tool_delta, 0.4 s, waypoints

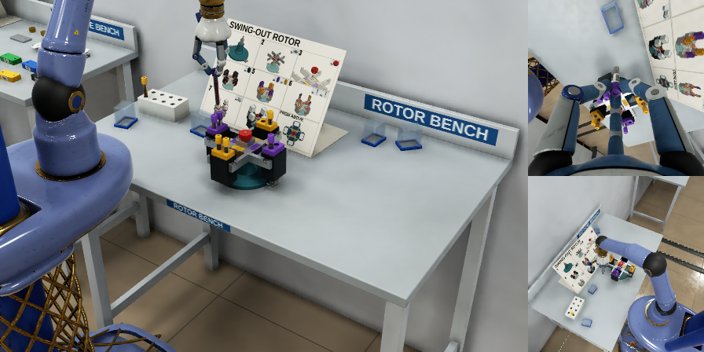R -132 711 1654, 0 100 1, 100 0 -7, 11, tips 0 -15 146, 12 7 146, -11 6 146. Base. Camera 943, 0 53 85, 100 1 0

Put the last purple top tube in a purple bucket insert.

R397598480500499502489t500506497i490495495m509495494 B500500500
